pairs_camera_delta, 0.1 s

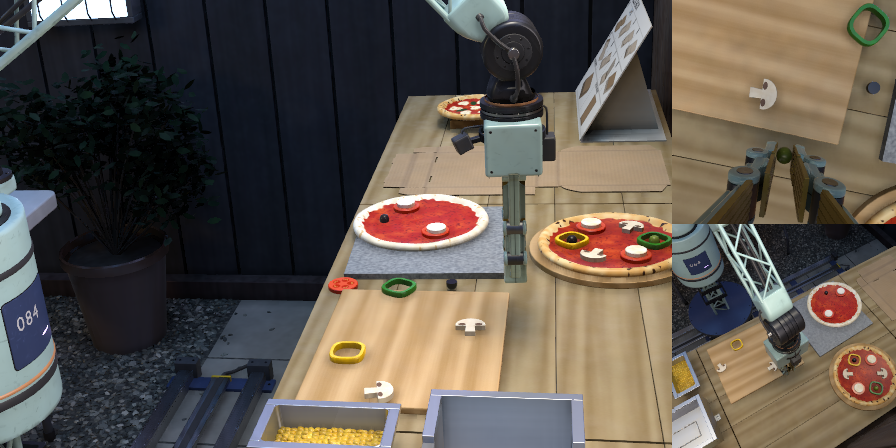R 273 61 1552, 9 92 38, 13 -39 91, 18. Camera 780, -8 -92 -39

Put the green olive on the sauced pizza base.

position x=-7 y=-28 z=+41 rotation rx=+0.2 ry=-2.6 rz=-0.6 grip=-3
